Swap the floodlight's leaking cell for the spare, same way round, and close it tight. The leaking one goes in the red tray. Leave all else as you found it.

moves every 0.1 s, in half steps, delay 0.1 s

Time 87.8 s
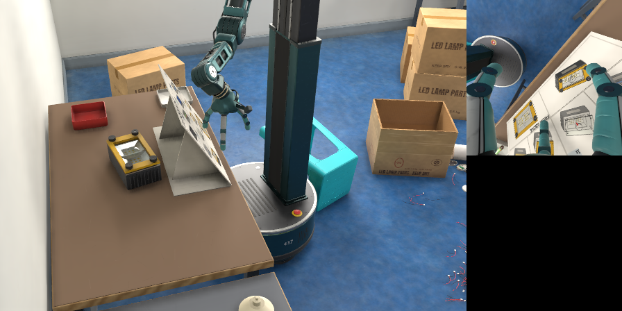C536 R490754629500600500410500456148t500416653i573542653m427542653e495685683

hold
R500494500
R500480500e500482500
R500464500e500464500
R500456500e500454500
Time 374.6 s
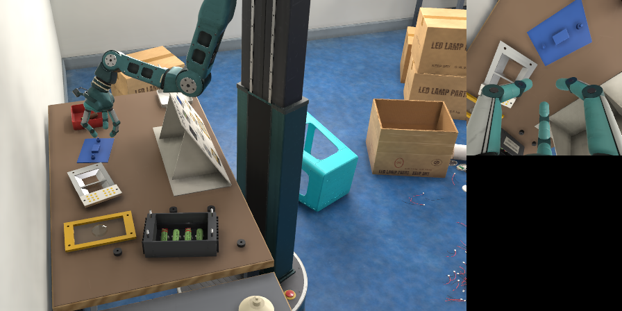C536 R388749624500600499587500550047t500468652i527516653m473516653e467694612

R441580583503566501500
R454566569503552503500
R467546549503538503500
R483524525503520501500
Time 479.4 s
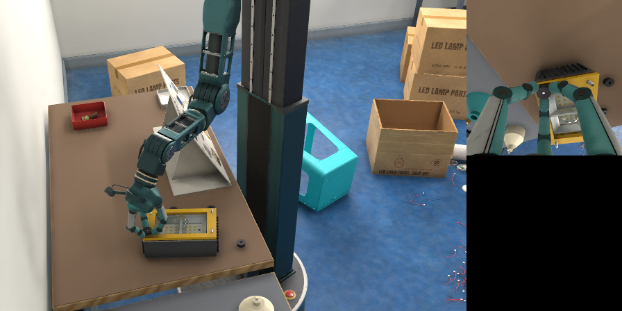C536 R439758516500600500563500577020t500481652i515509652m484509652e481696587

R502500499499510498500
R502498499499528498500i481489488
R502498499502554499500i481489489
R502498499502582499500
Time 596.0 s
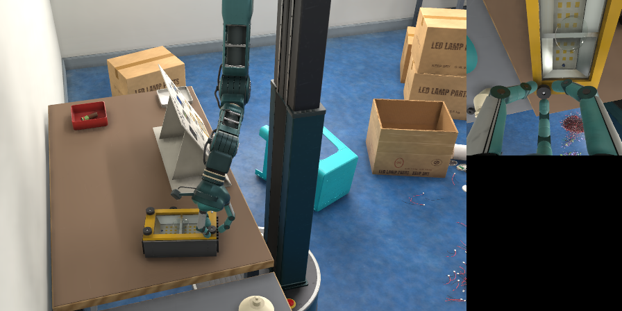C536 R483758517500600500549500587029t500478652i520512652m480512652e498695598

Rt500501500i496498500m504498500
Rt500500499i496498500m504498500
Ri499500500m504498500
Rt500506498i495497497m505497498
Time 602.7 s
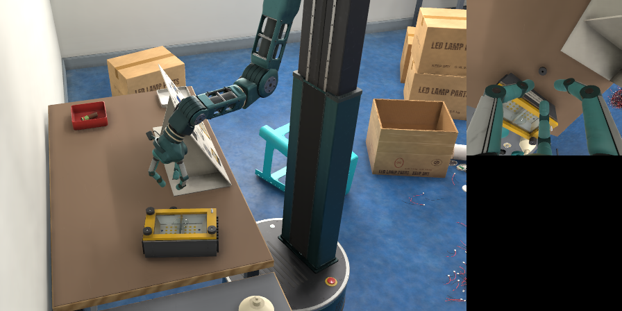C536 R452751560500600500596500526039t500472652i524514652m476514652e516694610

R503498501
hold
hold
hold
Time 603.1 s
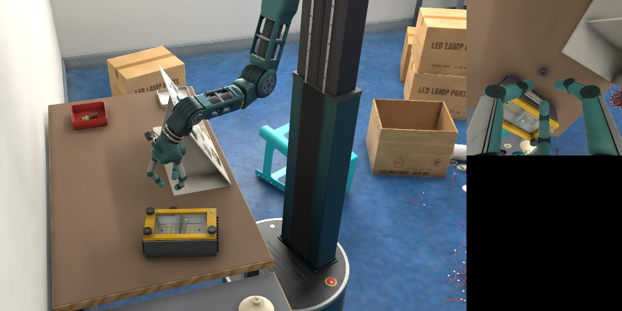C536 R451752560500600500597500526039t500472652i524514652m476514652e516694610

hold
hold
R500518500
R502538499
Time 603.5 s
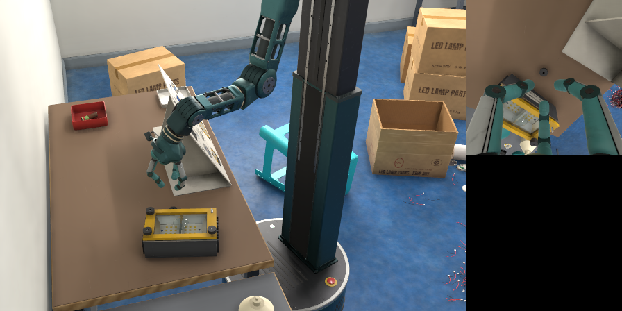C536 R451752560500600500596500526039t500472652i524514652m476514652e516694610

R502552499
R501556497
R501552497
R501542497
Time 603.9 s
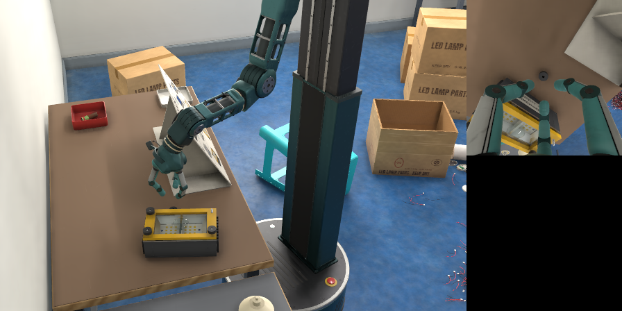C536 R451761559500600500596500526039t500472652i524514652m476514652e515694609

R500524500
hold
hold
R499526503
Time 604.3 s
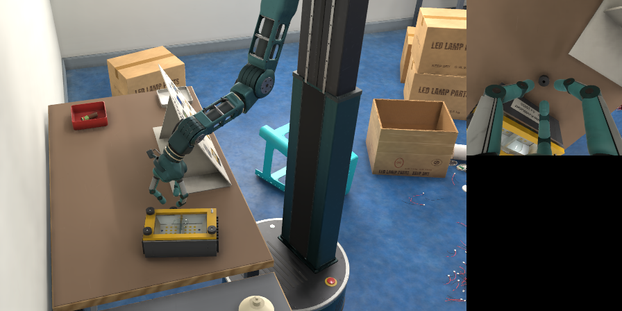C536 R451767559500600500596500526039t500472652i524514652m476514652e514693608

R498550501
R498554501
R500540500
R500522500
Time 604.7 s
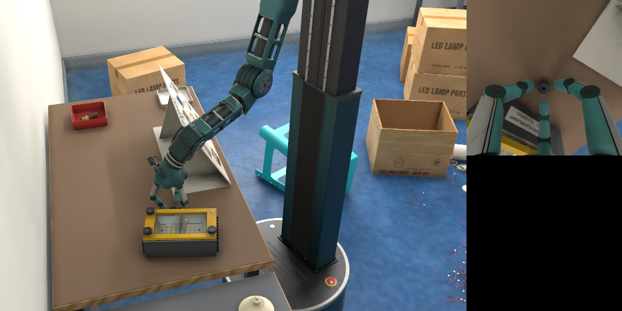C536 R451775559501600500596499526039t500472652i524514652m476514652e512692606

hold
R500500500
hold
Rt500502500i498499500m502499500
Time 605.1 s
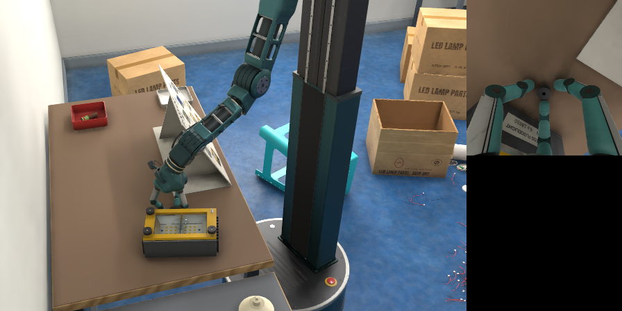C536 R451778559500600500596500526039t500472652i524514652m476514652e511691605

Rt500504500i496497500m504498500
Rt500504500
Rt500504500i496497500m504498500
Rt500504500i496497500m504498500
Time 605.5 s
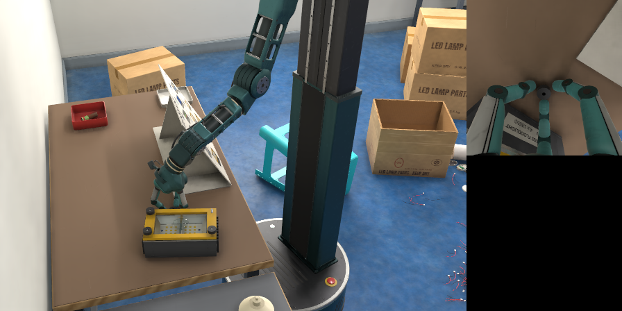C536 R451778559500600500596500526032t500475652i521512653m479512652e511691605

Rt500504500i496497500m504498500
Rt500504500i495497500m504498500
Rt500504500i495497500m504498500
Rt500499500i499499500m501500500
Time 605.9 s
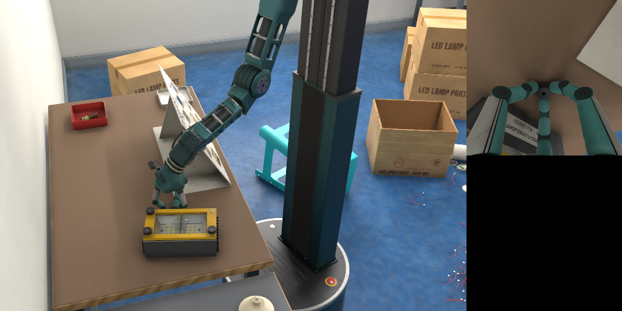C536 R451778559500600500596500526023t500480652i516509653m483510652e511691605

Rt500506497i490495495m509495495
Rt500514493i482490488m518490489
Rt500519490i476486484m523486485
Ri478487485
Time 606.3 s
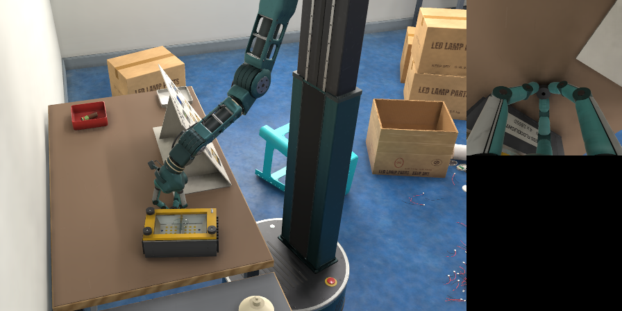C536 R451778559500600500596500526019t500481652i514508652m484509652e511691605

R500496500
R503476498501498502500
R510454494501494502500
R532436479500484500500
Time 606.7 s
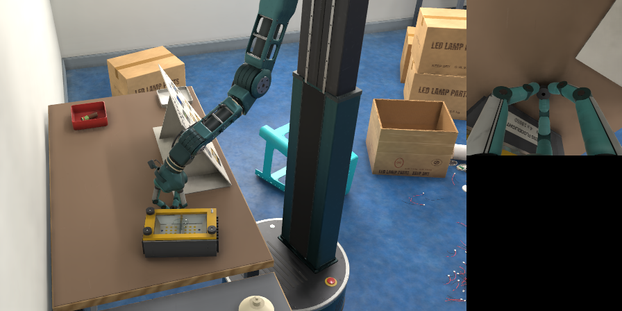C536 R451776559500600500596500527018t500482651i514508652m485509651e512692606

R556426465499472498500
R572420453500464500500
R581420448500460500500
R583422444502458499500
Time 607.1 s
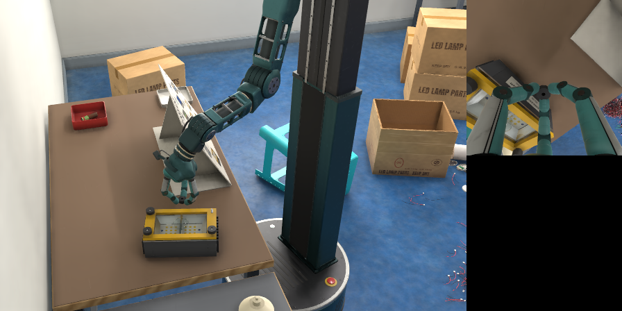C536 R461761553499600500590501543018t500482651i514508652m485509651e520695610

R584430446501458497500
R585462443501458497500
R579500449501460497500
R552524465499474498500
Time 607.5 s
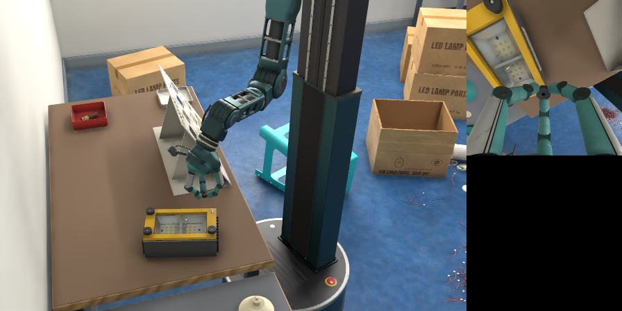C536 R479748542499600500574501568018t500482651i514508652m485509651e525696611

R520532486
R503524498499498498500
hold
hold
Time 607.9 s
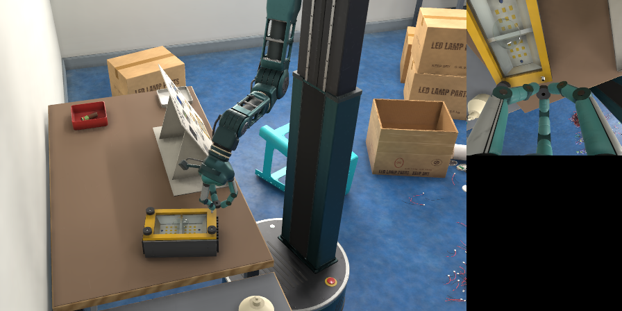C536 R486753537500600500565500576018t500482651i514508652m485509651e526696610

hold
R491500501
R480502502
R480506502
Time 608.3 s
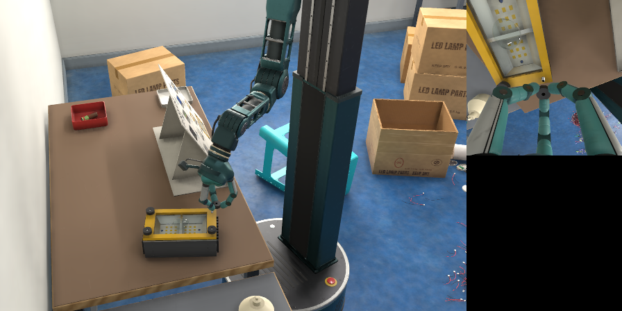C536 R485753537500600500565500576018t500482651i514508652m485509651e526696610

R486510504m521486486
Rm521486486
R497502499m521486486
R500502500i479487486m521486486
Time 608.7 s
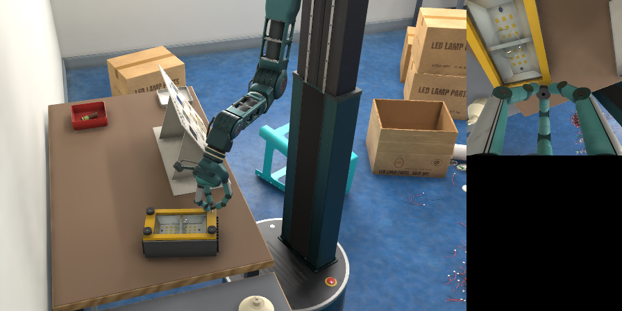C536 R482755538500600500565500576018t500482651i514508652m485509651e525695609

R500506500i479487486m521486486
R500508500i479487486m521486486
R500506500i479487486m521486486
Ri479487486m521486486
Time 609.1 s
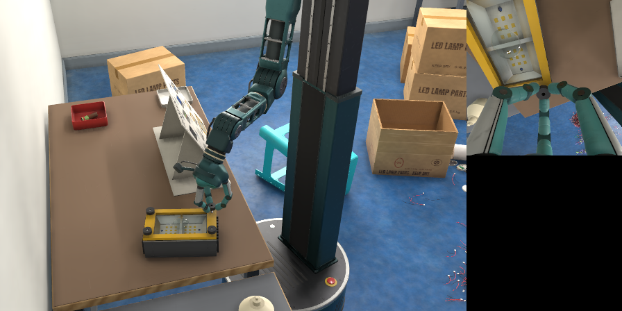C536 R482756538500600500565500576018t500482651i514508652m485509651e525695609

Ri479487486m521486486
Ri479487486m521486486
Ri479487486m521486486
Ri479487486m521486486
R500504500i479487486m521486486
R500506500i479487486m521486486
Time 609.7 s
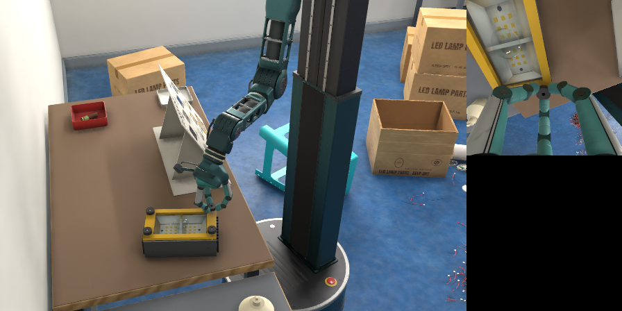C536 R482756538500600500565500576018t500482651i514508652m485509651e525695609

R500508500i479487486m521486486
R500506500i479487486m521486486
R500504500i479487486m521485486
Ri479487486m521485486
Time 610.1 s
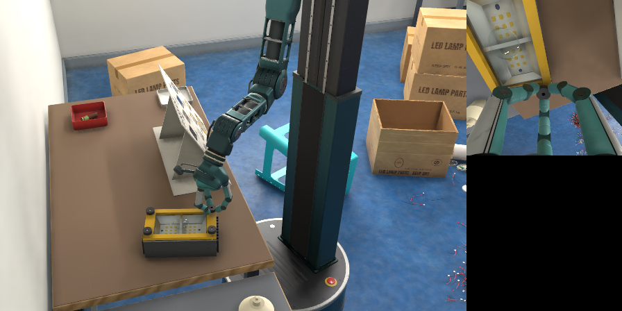C536 R482757538500600500565500576018t500482651i514508652m485509651e525695609

Ri479487486m521485486
Ri479487486m521485486
Ri479487486m521485486
Ri479487486m521485486
Rt500517492i480487487m520486487
R500500500t500516493i481488488m519486488
R502500499i481488488m518486488
Ri482488488m518486488
R501500497500510500500t500515492i482488489m518487489
R499500498500530500500i482488489m517487489
R502498499500556500500i482488489m517487489
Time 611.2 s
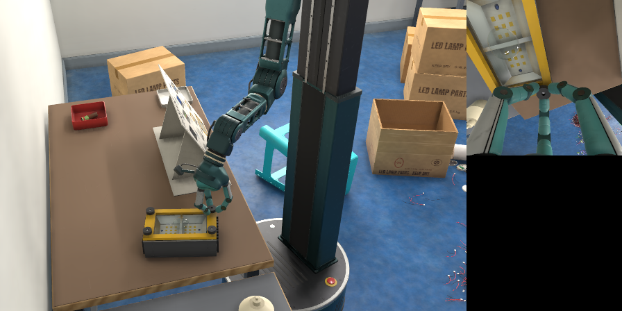C536 R482758538500600500567500574018t500482652i514508652m485509651e525695609

R502498499502582499500i482488489m517487489
R500498500502602499500i482488489m517487489
R500498500500612500500i482488489m517487489
R499498498501616502500t500515493i482488489m517487489
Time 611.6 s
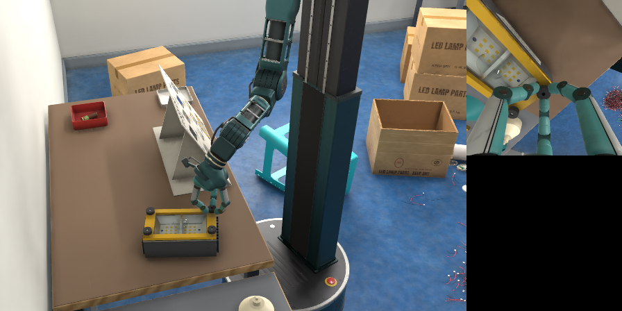C536 R482758538501600500596499529018t500482651i514508652m484509651e524694603

R499498498501618502500i482488489m517487489
R499498498500618500500i482488489m517487489
R499498498500618500500i482488489m517487489
R497498499502618499500i482488489m517487490
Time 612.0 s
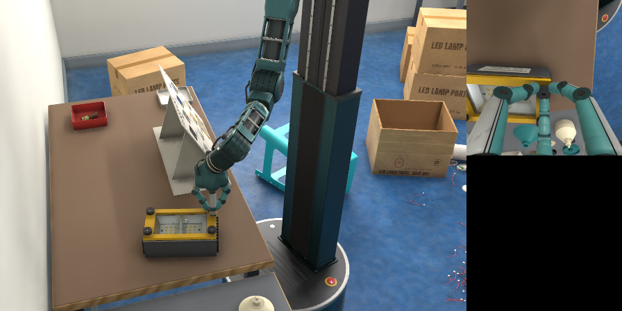C536 R482758537500600499586500449018t500482651i514508652m485509651e520688589

R497498499502618499500i482488489m517487490
R498498501499618498500i482488489m517487490
R498498501499618498500i482488488m517487489
R498498501499620498500i482488489m517487489
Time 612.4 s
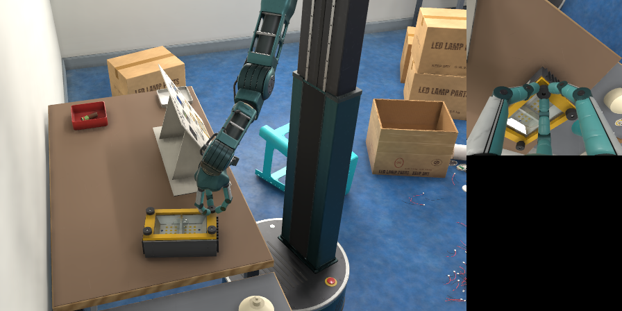C536 R482758537499600500518500402018t500482651i514508652m485509652e512677577

R498498501501620497500i482488489m517486489
R498498501499618498500i482488489m517486489
R499498503499618498500i482488488m517486489
R499498503497618499500i482488488m517487489
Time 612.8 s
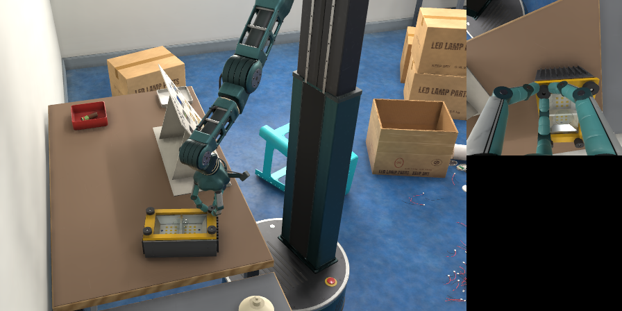C536 R482757537499600501438500422018t500482652i514508652m485509652e502671574

R499500503496618498500i482488488m517487489
R499500503496618498500i482488488m517487489
R499498503497620499500i482488488m517487489
R499498503497620499500i482488488m517487489
